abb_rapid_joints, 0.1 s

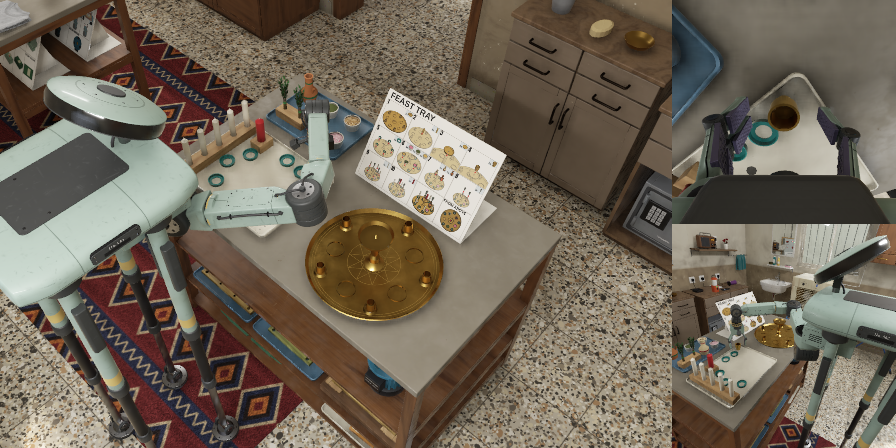R joints 59 102 -91 105 -79 86 -96, 716 -48 846, 0 0 -100, -62 -79 -1, 85. Torso joints 617. Base. Camera -315 -1086 2377, 46 43 -78, 69 -73 1
MoveAbsJ [58.6,101.7,-90.7,104.8,-78.8,86.1,-96.2], vmax, fine, tool0;
g_MoveTo 84.8;
Set_torso [616.8];
Set_base [0.0,0.0,0.0];

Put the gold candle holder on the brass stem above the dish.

MoveAbsJ [58.6,101.3,-91.1,104.9,-79.2,85.7,-96.1], vmax, fine, tool0;
g_MoveTo 46.9;
Set_base [0.0,-0.1,0.0];
